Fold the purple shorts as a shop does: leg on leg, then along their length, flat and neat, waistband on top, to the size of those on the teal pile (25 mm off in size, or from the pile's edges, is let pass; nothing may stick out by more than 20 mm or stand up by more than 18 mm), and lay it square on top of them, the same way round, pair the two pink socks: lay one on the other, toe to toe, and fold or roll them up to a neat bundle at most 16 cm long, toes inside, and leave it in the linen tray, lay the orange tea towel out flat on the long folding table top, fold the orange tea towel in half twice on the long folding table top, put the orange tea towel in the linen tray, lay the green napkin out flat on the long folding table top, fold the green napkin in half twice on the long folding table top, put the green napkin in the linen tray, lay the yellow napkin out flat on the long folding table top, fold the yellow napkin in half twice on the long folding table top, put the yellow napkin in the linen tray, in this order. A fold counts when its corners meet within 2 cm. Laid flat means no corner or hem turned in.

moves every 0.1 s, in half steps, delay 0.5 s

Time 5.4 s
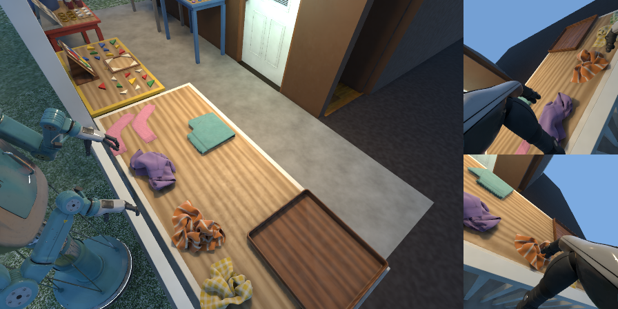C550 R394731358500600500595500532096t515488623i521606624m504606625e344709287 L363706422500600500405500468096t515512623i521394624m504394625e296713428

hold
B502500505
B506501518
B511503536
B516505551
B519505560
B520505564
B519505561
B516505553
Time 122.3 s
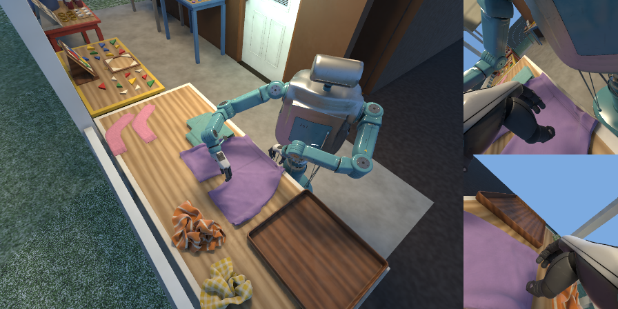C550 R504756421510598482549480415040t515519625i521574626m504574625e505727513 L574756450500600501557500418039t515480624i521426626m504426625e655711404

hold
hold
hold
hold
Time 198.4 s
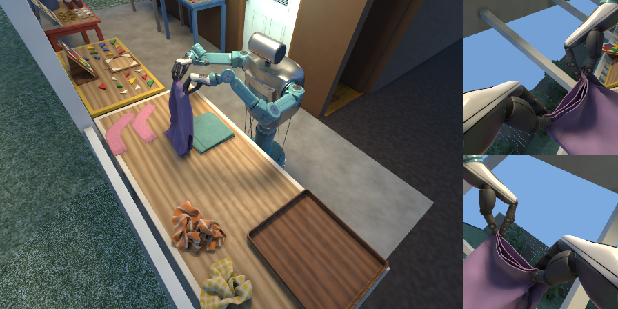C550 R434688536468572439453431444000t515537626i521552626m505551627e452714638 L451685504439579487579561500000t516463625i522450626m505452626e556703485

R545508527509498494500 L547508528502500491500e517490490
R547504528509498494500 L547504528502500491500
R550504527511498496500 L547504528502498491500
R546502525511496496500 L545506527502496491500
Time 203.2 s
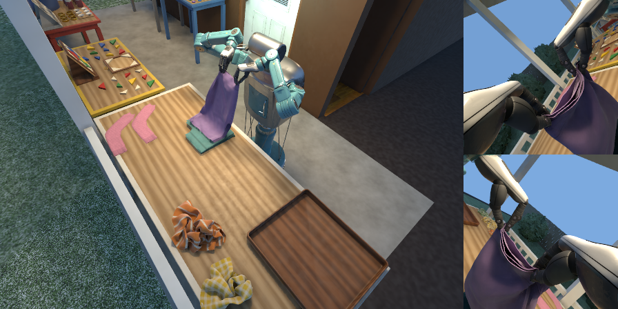C550 R494692567481589458453455424000t515537626i521552626m505551627e457689642 L513690537460591490590541511000t516463625i522450626m505452626e573687480

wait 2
R500496500 L498496499
R489486494 L489486494
R476474489499500502500 L478474489
R462460481497500500500 L465462483
R452450477497500500500 L453454479499500502500
R446446475496500502500 L448450476499500504500
R445450473 L449450474
R445454473496500502500 L449452474498500503500
R446458475 L448456476498500503500
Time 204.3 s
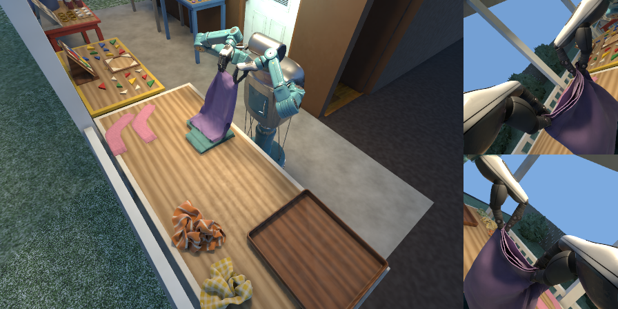C550 R490689565481589458454454424000t515537626i521552626m505551627e456689642 L510687535460591490590541511000t516463625i522450626m505452626e572686481

R445462476496500502500e500498500 L446460475
R445466473496500502500 L445464473499500504500
R445468473493500502500 L445466473498500506500
R443472472492502504500 L443466472497500508500
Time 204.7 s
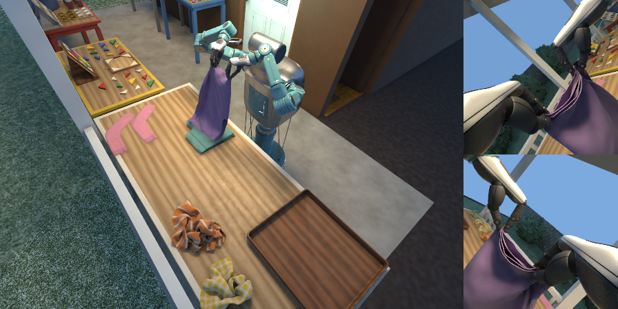C550 R479678560481588456454452425000t515537626i521552626m505551627e456689641 L499677530459590490590542510000t516463625i522450626m505452626e568684484

R444470475489502504500 L443464472497502510500
R442470477486504505500 L443466472496502512500
R440472477485504506500 L440468470496502512500
R436476475485504506500 L436470469496502512500
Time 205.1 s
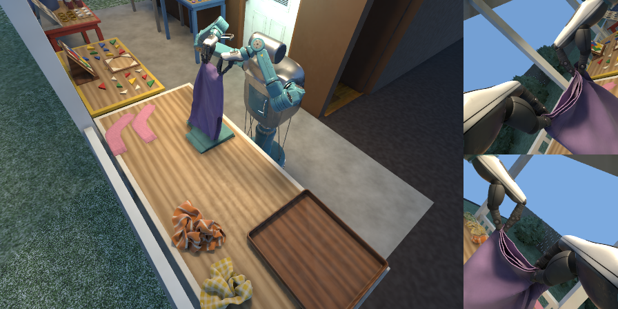C550 R468670554480587454455450426000t515537626i521552626m505551627e456689640 L488668525457590489589544510000t516463625i522450626m505452626e564682488

R436480475485502506500 L436478469496502515500
R439484474486502505500 L437486470496504515500
R442494471488504506500 L440494470496504512500
R441502468487504508500 L441500468496502512500e482510511
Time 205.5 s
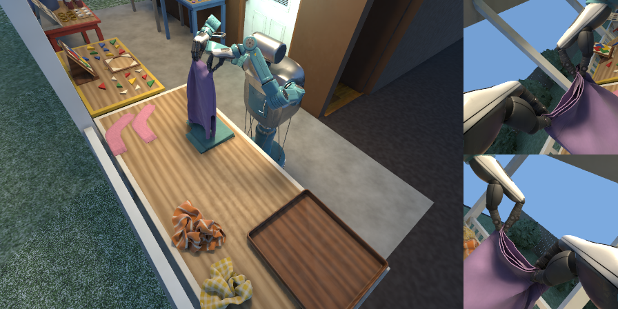C550 R455664549477582448455444431000t515537626i521552626m505551627e456691637 L476661519451586487586550508000t516463625i522450626m505452626e559681491

R442512467487504508500e495522494 L441510468498502513500
R444520468488504506500 L441518465499504514500
R446528469488504506500 L441528465499504514500
R450534470490502507500 L444534465498502513500
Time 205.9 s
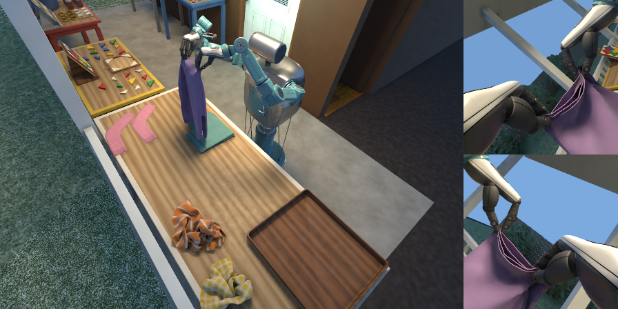C550 R442660543473576441456436437000t515537626i521552626m505551627e455694635 L462657513444582487582557504000t516463625i522450626m505452626e554682495

R458532476491502506500 L454532471497502510500
R469524484492502504500 L468524479498502509500
R486510492 L486512489
R495502496
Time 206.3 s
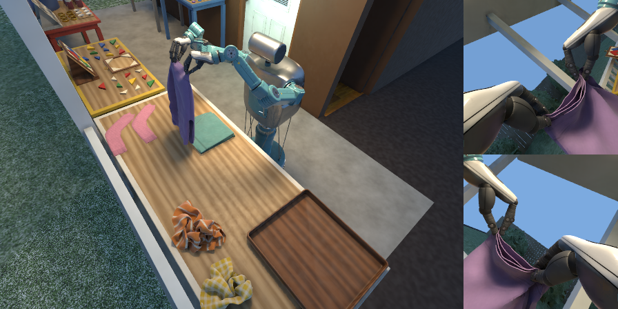C550 R430663536468570436457429444000t515537626i521552626m505551627e454699633 L449659506437576487577564502000t516463625i522450626m505452626e550686496

hold
hold
hold
R502510501 L503510502
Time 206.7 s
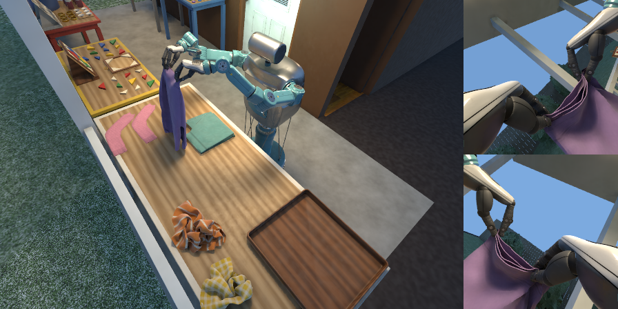C550 R422669531465565432459424449000t515537626i521552626m505551627e453704631 L440665500432572487572569500000t516463625i522450626m505452626e547691497

R502524504503500500500 L506524505500498497500
R505538506504500498500 L511538506
R510544510504500498500 L513542510498498496500
R516542512504500498500 L519540512499500494500
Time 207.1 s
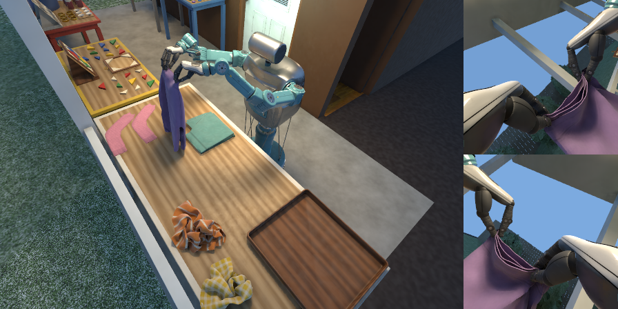C550 R421669531465564432459424449000t515537626i521552626m505551627e453704631 L440666500431572487572569500000t516463625i522450626m505452626e547691497

R520536513505500496500 L522534514500500493500e517512480
R526530515508500496500 L528530516502500494500
R531528518508500496500 L534526518503498492500
R539526522508498496500e498500526 L539524522502498491500
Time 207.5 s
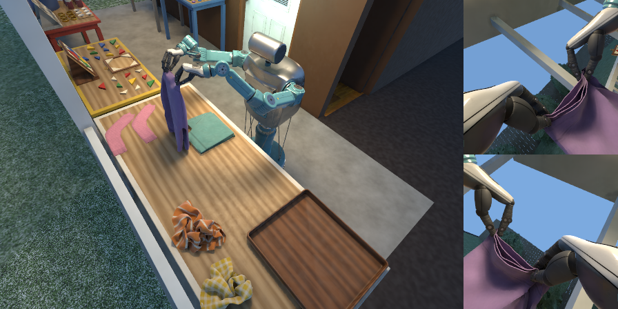C550 R422675532465566433458425448000t515537626i521552626m505551627e453708634 L441671501433573486573568501000t516463625i522450626m505452626e549696493

R542524524508498496500 L539522525502500491500
R542518524509500494500 L541522526502500491500
R540512523509500494500 L541518526503500492500
R540512523510498497500 L539516525503500492500
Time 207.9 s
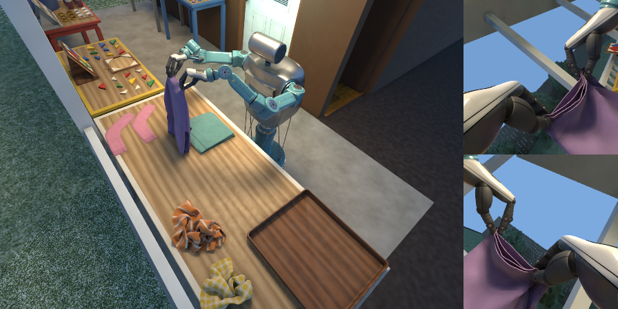C550 R427683535467569436457429445000t515537626i521552626m505551627e452711638 L446679504436575486576565501000t516463625i522450626m505452626e553699489

R540514523510498497500 L539516522503498492500e518494489
R540512523508498496500 L540514523502498491500
R543510523508498496500 L543512523500498493500
R543510523508498496500 L542510524502500494500
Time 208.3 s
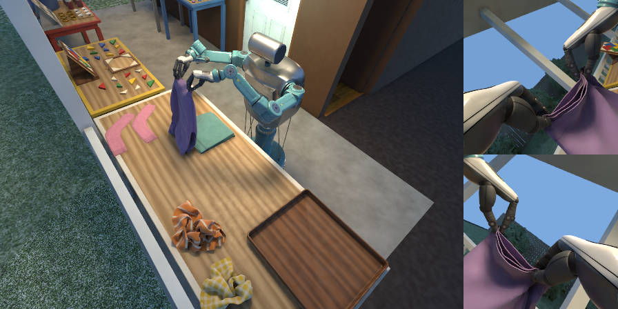C550 R435687540469574440455433441000t515537626i521552626m505551627e452711642 L455684509440579486580560503000t516463625i522450626m505452626e556701485

R540508523508498496500 L542510524503500492500
R540504523507498498500 L544506525503498492500
R542500524508498499500 L545502527502498494500
R542500524508498499500 L544502525502498494500
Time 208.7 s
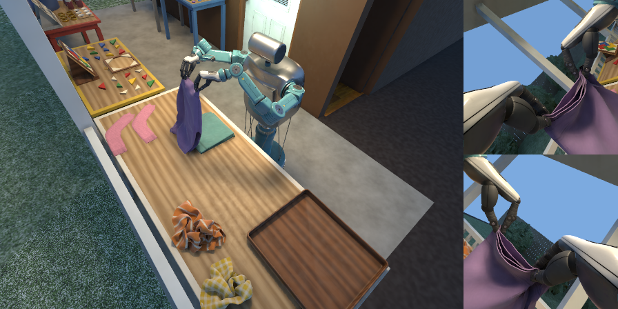C550 R444690545472578444454438437000t515537626i521552626m505551627e452710645 L463687514445582487583556505000t516463625i522450626m505452626e560700483

R543500523508498496500 L542504524502498494500
R543500523508500496500 L542506524503500492500
R542498524507500498500e503476502 L544504525502500494500
R542498524507498498500 L544504525502500494500e511484498
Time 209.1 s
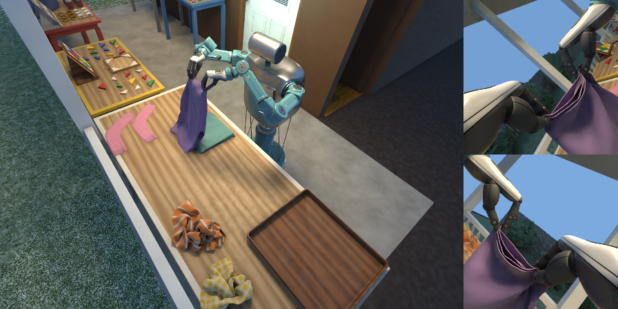C550 R453692549474581448454442433000t515537626i521552626m505551627e452708647 L473689519448585488585553506000t516463625i522450626m505452626e562699482

R542498524508498499500 L542504527502498494500
R543496523508498499500 L545502527502498494500
R543498523507498498500 L545502524502498494500
R543498523507498498500 L543500523502498494500
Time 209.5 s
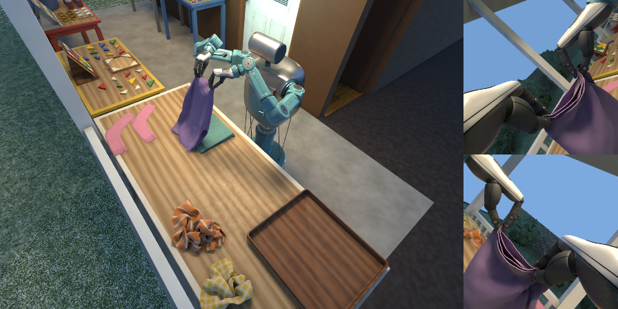C550 R462692554476584452453446430000t515537626i521552626m505551627e453705647 L482690524452587489587549508000t516463625i522450626m505452626e564698481

R543498523507500498500 L540498523502500494500
R536498519507500498500 L534498521504500495500
R525498514 L525500514
L512500507
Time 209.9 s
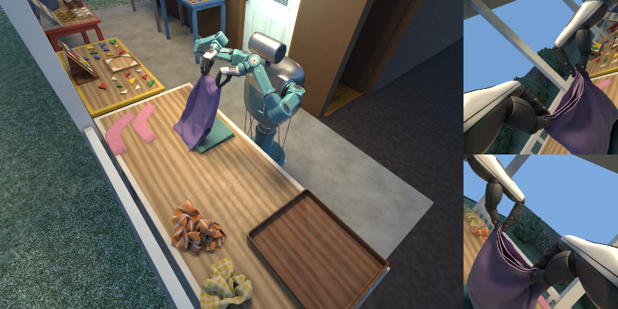C550 R471692559477587456453450427000t515537626i521552626m505551627e454700648 L491691530455589490588546510000t516463625i522450626m505452626e566695481

R503500502
hold
L500500500
hold
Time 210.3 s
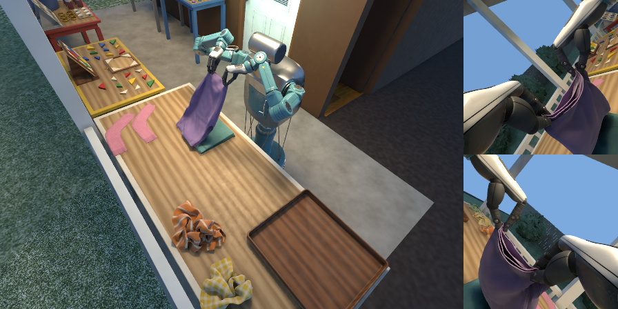C550 R479692564479589459453454424000t515537626i521552626m505551627e454697646 L499691534458590491590543511000t516463625i522450626m505452626e567692481

R500498500
hold
hold
hold
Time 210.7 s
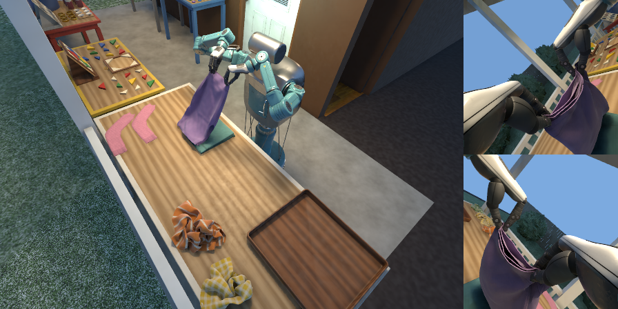C550 R480692564479589459453454424000t515537626i521552626m505551627e454696646 L500691535458590492590543511000t516463625i522450626m505452626e567692481

hold
hold
hold
hold
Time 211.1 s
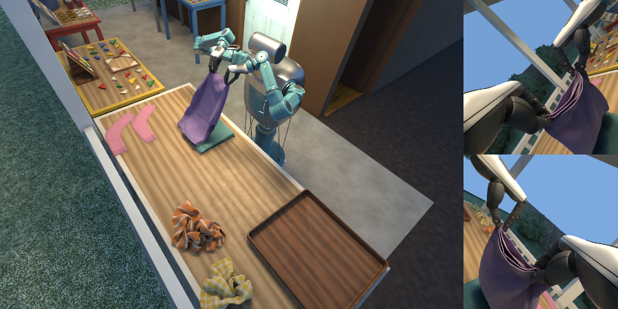C550 R480692564479589460453455424000t515537626i521552626m505551627e454696646 L500691535458590492590543511000t516463625i522450626m505452626e567692481

R504500501 L504500501
R508500503 L508500503
R514500505502498501500 L512500504
R515500506 L514500505
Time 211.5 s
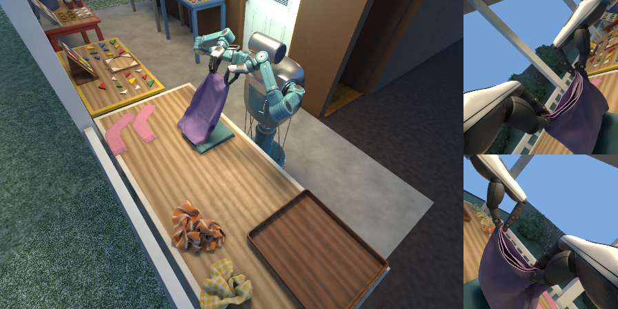C550 R480692564479589459453455424000t515537626i521552626m505551627e454696646 L500691535458590492590543511000t516463625i522450626m505452626e567692481

R516500505 L516500505500498497500
R516502505501500498500 L516500505
R516502505 L515500506
R515500506 L514502505
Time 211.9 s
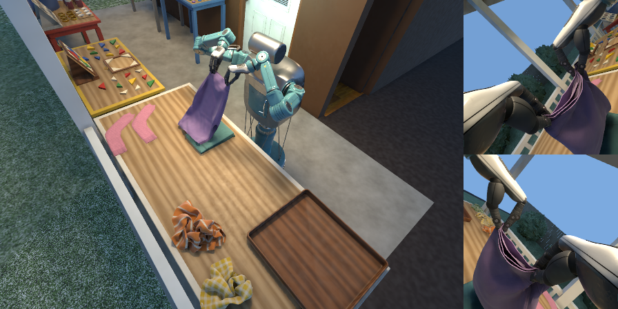C550 R481692565479589460454455424000t515537626i521552626m505551627e455696646 L501691535458590491590543511000t516463625i522450626m505452626e567692481

R515498506502498501500 L515500504
R515498506 L516500505
R516500505 L516500505
R516500505 L515500504
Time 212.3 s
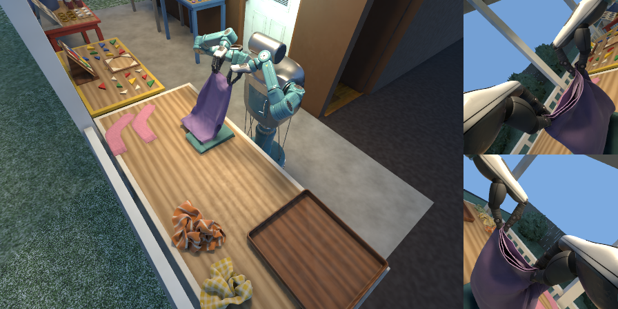C550 R484692566480589460454455423000t515537626i521552626m505551627e455694645 L504691536459591491590542512000t516463625i522450626m505452626e567691481

R512500504 L513500502501498498500
R509500504501498498500 L510500503
L505500504500500500500
R502498501500500500500 L503500502
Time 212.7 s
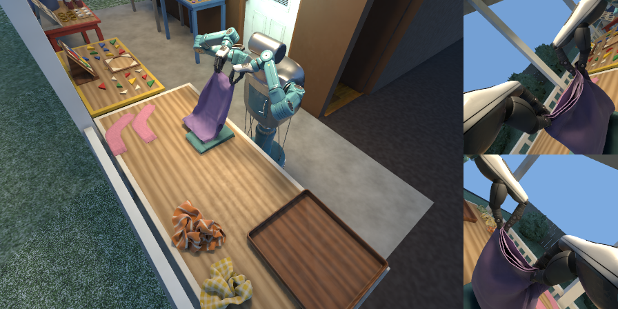C550 R488692567479589460455455423000t515537626i521552626m505551627e455693644 L507692537459591491590542512000t516463625i522450626m505452626e568690481

hold
hold
R500500500
hold
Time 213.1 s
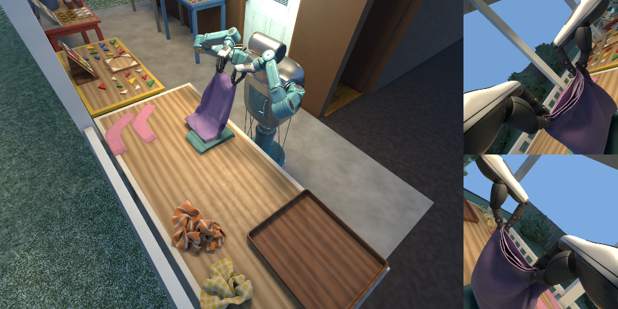C550 R490693568480590461455456422000t515537626i521552626m505551627e456692643 L509692538459591491590542512000t516463625i522450626m505452626e569690481

hold
R500500500
hold
hold
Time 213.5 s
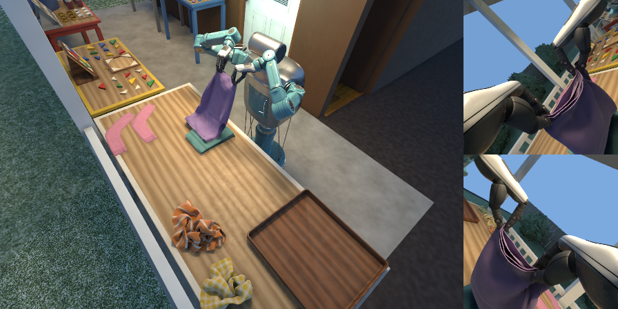C550 R490693567480590460455456423000t515537626i521552626m505551627e456692643 L510692538459591491590542512000t516463625i522450626m505452626e569690481

hold
L500500500
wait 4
R501512498504500498500 L501512498501500498500
R501528496507498498500 L501528498502498494500
R502542494511498496500 L502542494503498490500
R499550494512498494500 L502548494504498488500
R499550492512498494500 L500552493504498488500
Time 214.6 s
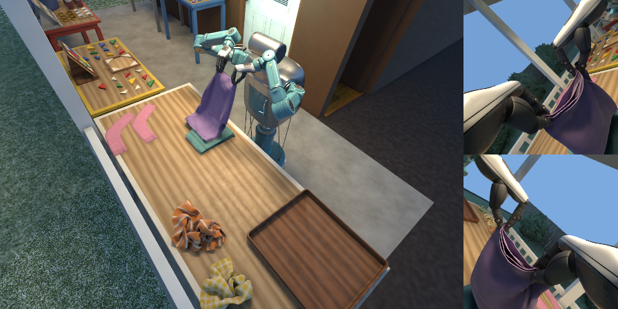C550 R490693567480590460455456423000t515537626i521552626m505551627e456692643 L510692538459591491590542512000t516463625i522450626m505452626e569690481

R497550490514498495500 L499554494502498487500
R496546489515498494500 L499550494502498487500
R494544488513498492500 L499546494502498487500e502518494
R492540487512498494500 L496544492503498490500
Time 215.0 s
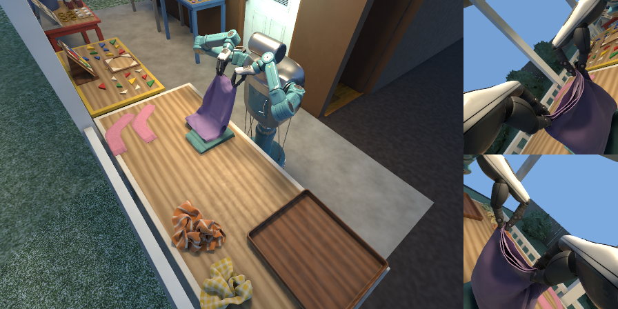C550 R490699567483592465454461420000t515537626i521552626m505551627e455695642 L510698537464593492592537514000t516463625i522450626m505452626e569694480

R489538484510498497500 L492542487503498490500
R483536480507500498500 L484538481503498492500
R475534474507500498500 L476534475502498494500
R467530470507500498500 L469534472502498494500
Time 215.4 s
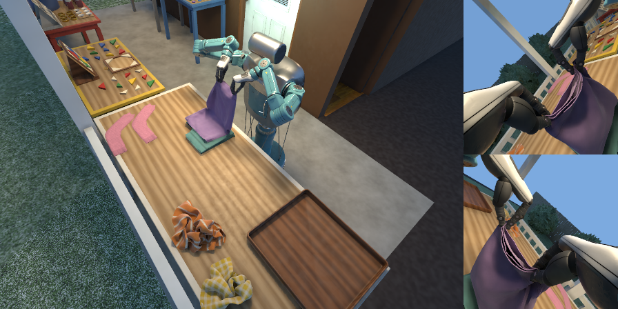C550 R489710565487596474454471416000t515537626i521552626m505551627e453700640 L510709536472596494595528516000t516463625i522450626m505452626e568699479

R464530468507498498500 L465534466502500494500
R461530468507498498500 L462530464502500494500
R462530467507500498500 L461528465502498494500
R461528468508500496500 L461528468500498493500t503466484
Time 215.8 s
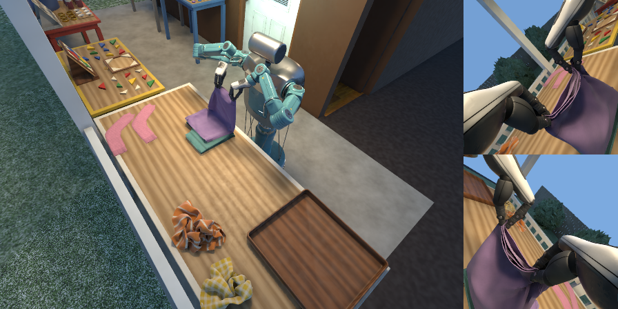C550 R487718561490597480454478414000t515537626i521552626m505551627e453705638 L508718533479598496596522518000t516463625i522450626m505452626e569705477

R462526471508500496500 L464528471502500491500
R463526472510500497500e500506490 L462526471502500491500
R465526473510500497500 L460524470502500491500
R463524472508500496500 L460524470502500491500
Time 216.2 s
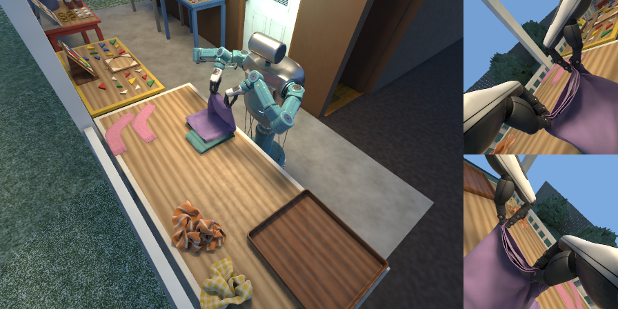C550 R479724555493599485455483412000t515537626i521552626m505551627e452710636 L501725526483599497597517519000t516463625i522450626m505452626e570710476

R463524469508500496500 L460524470501500488500
R463526469508500496500 L463526469501500488500
R466528472509500494500 L464528471502500491500
R466530475511500496500 L465532473502500491500
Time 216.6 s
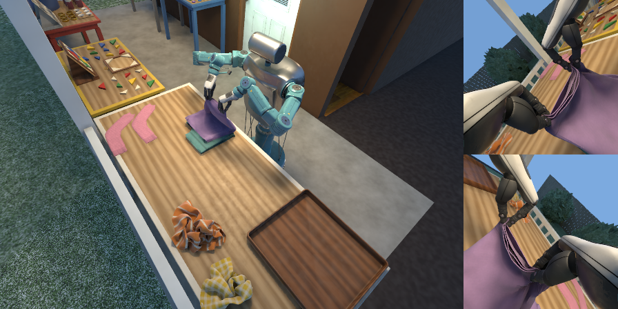C550 R472730549495600492454491411000t515537626i521552626m505551627e452712634 L493730520490599499598510520000t516463625i522450626m505452626e568714477

R464532475511500496500 L466534475501500488500e483504510
R465534476511500496500 L468534476501500488500
R466534475509502494500 L470532477501500488500
R468536476510502497500 L470534477503500490500
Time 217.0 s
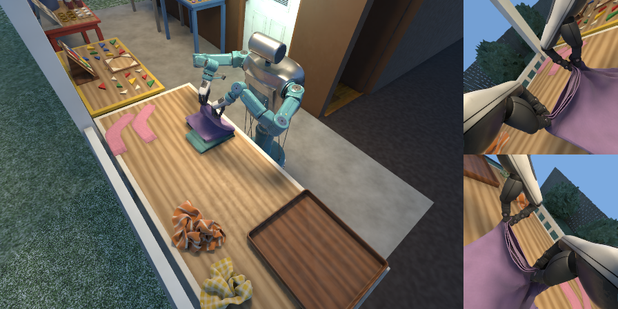C550 R464736543499600498454498411000t515537626i521552626m505551627e453715629 L485736514498600500598502520000t516463625i522450626m505452626e565716479

R468538479510500497500 L470536477503500490500
R468540479511500496500 L470540477501500488500
R470540480511500496500 L471540478501500488500
R472542481511500496500 L473542480500500490500
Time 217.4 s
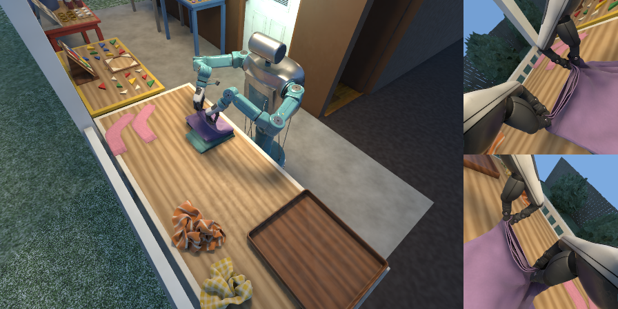C550 R458743538503600506455507411000t516537626i521552626m505551627e454717624 L478743509506600502598494520000t516463625i522450626m505452626e560717481

R473544482509500494500 L474542481500500490500
R476544482509500494500 L476542479500500490500
R476542482510500497500 L477542480500500490500
R478544483510500497500 L479544482502500491500
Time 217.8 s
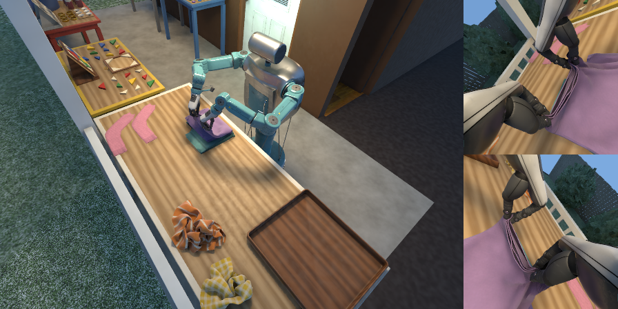C550 R451751533507599513455515412000t516537626i521552626m505551627e456719617 L472751505514599504597485519000t516463625i522450626m505452626e555719485

R476546485508502496500 L480546483502500491500
R478546486508502496500 L482548484500500490500
R478544489508500499500 L484548485500500490500
R483538492508500499500 L487538488500500493500
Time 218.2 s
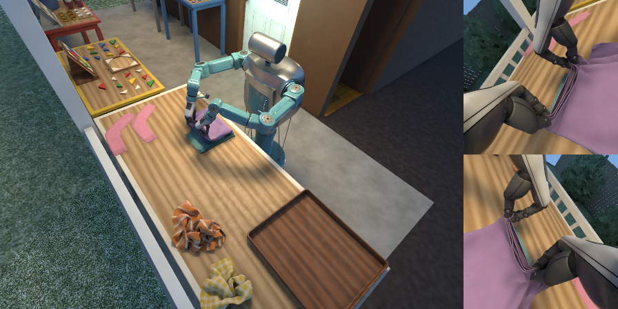C550 R446760529511597520456523413000t516537626i521552626m505551627e459721610 L467760501522598505596478519000t516463625i522450626m505452626e549722490

R486528495 L490526490501500496500
R491514498503500500500 L495512494
L500504497498500499500
hold
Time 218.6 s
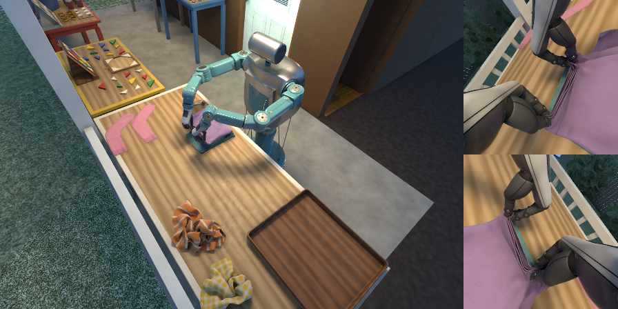C550 R442770526514595526456530415000t516537626i521552626m505551627e463724603 L463770498528596506594471519000t516463625i522450626m505452626e543724496

hold
hold
R493510500 L498508496500502497500
R491518496503502500500 L496518492
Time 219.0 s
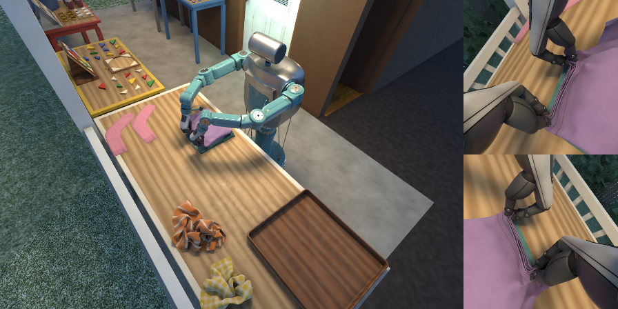C550 R441775525515594529457533416000t516537626i521552626m505551627e465725600 L461775497531595507593468518000t516463625i522450626m505452626e541725499

R491524496 L493524490499500494500
R492520497504500501500 L496524489499500494500
R493514500 L498514493
hold
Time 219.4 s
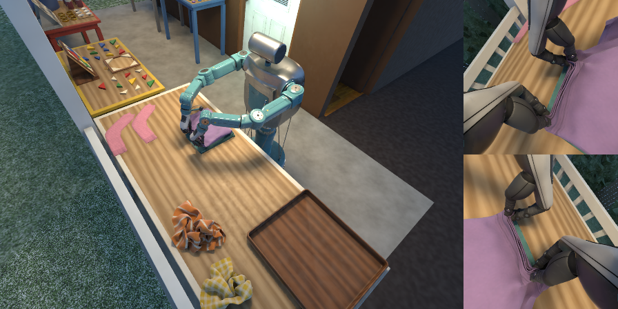C550 R440775524515595529457533416000t516537626i521552626m505551627e466725599 L461775497532595507593467518000t516463625i522450626m505452626e540725500

hold
hold
R498502499500500500500 L498502499500500500500
hold
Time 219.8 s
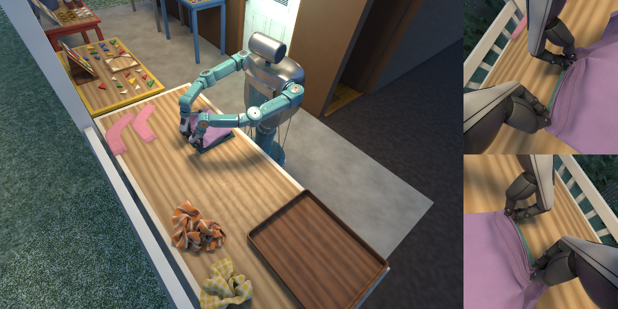C550 R439779523516594531457534417000t516537626i521552626m505551627e469725595 L460778496534594507592465518000t516463625i522450626m505452626e537724505

hold
L501502498
R498500499 L498500499
L498502499
R500502500
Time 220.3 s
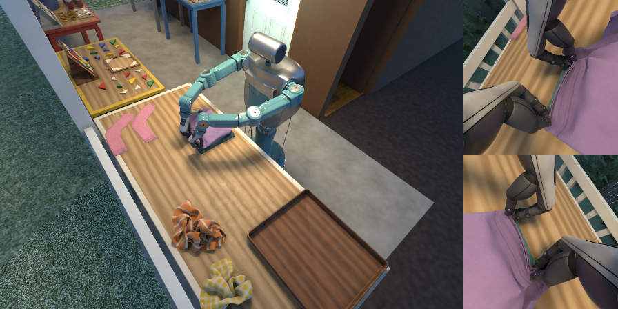C550 R439779523516594531457534417000t516537626i521552626m505551627e469725595 L460778496534594507592465518000t516463625i522450626m505452626e537724505

R500502500
hold
hold
Rt503536483i498479490m500487492 Lt503468485i496522489m501511493
Rt502522491i499491495m500496495 Lt501481492i498509495m500501496
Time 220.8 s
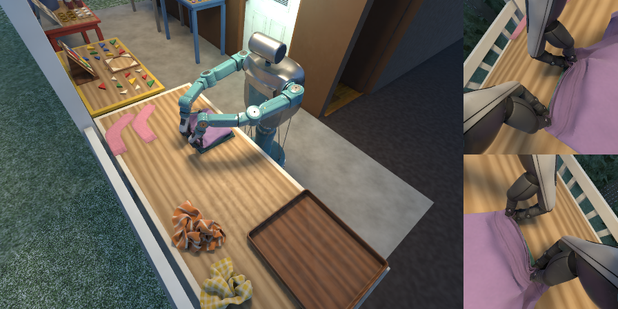C550 R439779523516594531457535417000t516537626i521552626m505551627e469725595 L460778496534594507592465518000t516463625i522450626m505452626e536724506

Rt500501497i500507499m498510498 Lt500501498i499492499m500486500
Rt499490498i500516500m498514499 Lt499511500i499489499m501482500
Rt499488499i500514499m498514499 Lt499514500i499484499m501483500
Rt499487500i500511500m499509500 Lt499513501i500486500
Rt500495501i500505500m500503500 Lt500508500i500493500m500497500
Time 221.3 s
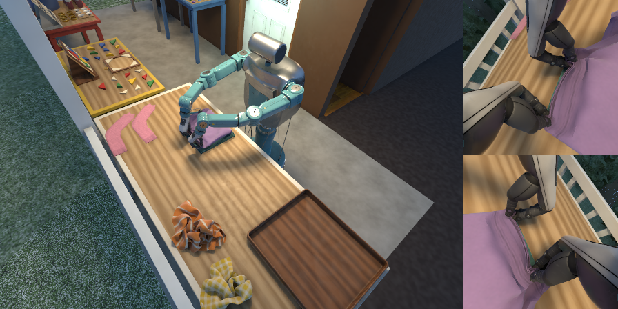C550 R439779523515594531457534417000t516537626i521552626m507551627e469725595 L460778496534594507592465518000t516463625i522450626m503453625e536724506

Rt500499500 Lt500501500i500500501
Rt500502500i500499500 Lt500497500i500498500m500499500
Lt501490499i500502500m500501500
Rt500503500i500499500m500499500 Lt501485497i500506498m500503499
